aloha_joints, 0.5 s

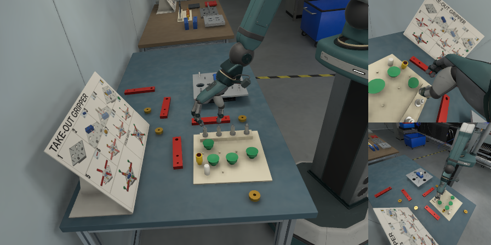R joints 6 38 116 -12 15, 606 -39 112, 5 15 -99, 95 -31 1, 43, tips 15 18 124, 24 76 125, 6 76 125. Torso joints 708. Base. Camera 897 614 642, -23 -77 -59, -92 37 -11
[0.113, 0.659, 2.031, -0.216, 0.256, 0.45, 0.015, 0.018, 0.124, 0.024, 0.076, 0.125, 0.006, 0.076, 0.125, 0.708, 0.000, 0.000, 0.000]

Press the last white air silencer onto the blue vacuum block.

[-0.063, 0.805, 1.783, -0.125, 0.380, 0.45, 0.015, 0.018, 0.124, 0.024, 0.075, 0.125, 0.006, 0.076, 0.125, 0.708, 0.000, 0.000, 0.000]
